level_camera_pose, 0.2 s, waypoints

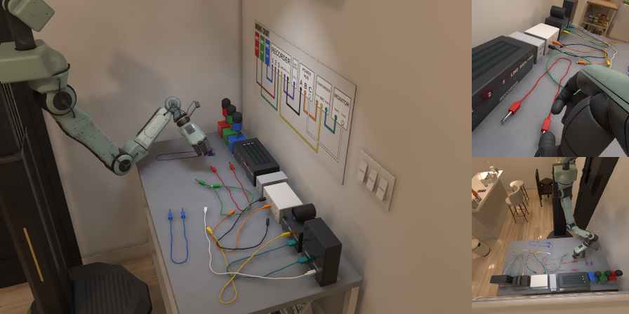R -138 1012 1712, 39 91 15, 39 -2 -92, 18, tips 22 30 129, 23 82 131, 8 52 90, -14 49 80. Base. Camera 1894, -1 52 85, 100 1 0
R465753678539591515539498408018t500500500i500500500m500500500r500500500 B500500500

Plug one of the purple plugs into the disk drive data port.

R463754688538591515539499408017t500497500i500496499m500500499r500499500
